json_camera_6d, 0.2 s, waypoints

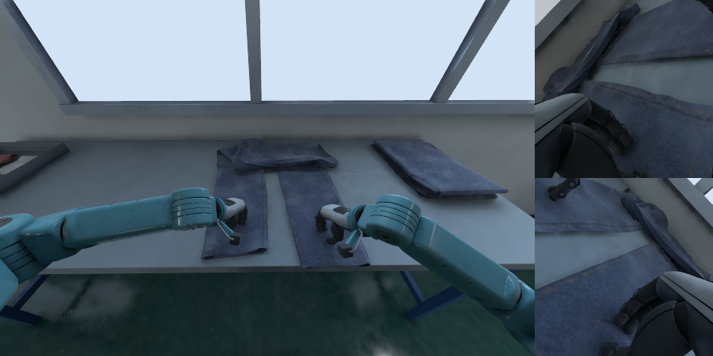R 168 162 507, 0 76 65, -34 -61 72, 24, tips 15 30 123, 21 68 124, 4 68 124. L -88 146 524, 0 76 65, -34 61 -72, 31, tips 15 -24 124, 21 -70 125, 4 -70 125. Base. Head 0 40. Camera 465, 0 -77 -64
{"right": {"position": [0.168, 0.162, 0.507], "rotation": [-0.940, 0.222, -0.261, -0.342, -0.607, 0.717], "gripper": 0.024, "thumb": [0.015, 0.030, 0.123], "index": [0.021, 0.068, 0.124], "middle": [0.004, 0.068, 0.124]}, "left": {"position": [-0.088, 0.146, 0.524], "rotation": [0.940, 0.222, -0.260, -0.342, 0.608, -0.717], "gripper": 0.031, "thumb": [0.015, -0.024, 0.124], "index": [0.021, -0.070, 0.125], "middle": [0.004, -0.070, 0.125]}, "base": [0.000, 0.000, 0.000], "head": [0.000, 0.699]}

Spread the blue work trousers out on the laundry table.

{"right": {"position": [0.168, 0.165, 0.507], "rotation": [-0.939, 0.221, -0.265, -0.345, -0.604, 0.719], "gripper": 0.022, "thumb": [0.015, 0.029, 0.123], "index": [0.021, 0.067, 0.124], "middle": [0.004, 0.068, 0.124]}, "left": {"position": [-0.089, 0.151, 0.523], "rotation": [0.940, 0.220, -0.261, -0.341, 0.604, -0.720], "gripper": 0.033, "thumb": [0.016, -0.022, 0.124], "index": [0.021, -0.070, 0.125], "middle": [0.004, -0.070, 0.125]}, "base": [0.000, 0.000, 0.000], "head": [0.000, 0.699]}
